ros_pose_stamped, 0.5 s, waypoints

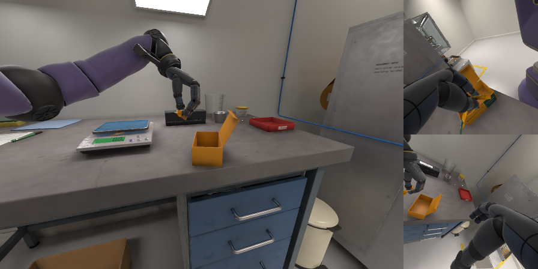R 445 10 319, 0 0 -100, 100 0 0, 83, tips 17 -11 104, 26 92 107, 7 92 107. L 555 270 131, -21 -6 -98, -29 96 0, 0, tips 17 -32 107, 26 -46 108, 7 -46 108. Camera 247 47 190, 83 47 -32, 49 -87 0
right_pose: {position: {x: 0.4451, y: 0.0104, z: 0.3186}, orientation: {x: 0.707, y: 0.707, z: -0.001, w: 0.000}}
right_gripper: {position: 0.0826}
right_thumb: {thumb_x: 0.0167, thumb_y: -0.0107, thumb_z: 0.1042}
right_index: {index_x: 0.0263, index_y: 0.0917, index_z: 0.1066}
right_middle: {middle_x: 0.0072, middle_y: 0.0917, middle_z: 0.1066}
left_pose: {position: {x: 0.5549, y: 0.2705, z: 0.1312}, orientation: {x: 0.147, y: -0.983, z: 0.016, w: 0.108}}
left_gripper: {position: 0.0000}
left_thumb: {thumb_x: 0.0169, thumb_y: -0.0321, thumb_z: 0.1071}
left_index: {index_x: 0.0263, index_y: -0.0458, index_z: 0.1082}
left_middle: {middle_x: 0.0072, middle_y: -0.0458, middle_z: 0.1082}

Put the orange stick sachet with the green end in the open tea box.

right_pose: {position: {x: 0.4451, y: 0.0101, z: 0.3184}, orientation: {x: 0.707, y: 0.707, z: -0.001, w: 0.000}}
left_pose: {position: {x: 0.5718, y: 0.2122, z: 0.1248}, orientation: {x: 0.140, y: -0.980, z: 0.021, w: 0.142}}
left_thumb: {thumb_x: 0.0174, thumb_y: -0.0425, thumb_z: 0.1043}
left_index: {index_x: 0.0263, index_y: -0.0386, index_z: 0.1051}
left_middle: {middle_x: 0.0072, middle_y: -0.0408, middle_z: 0.1063}
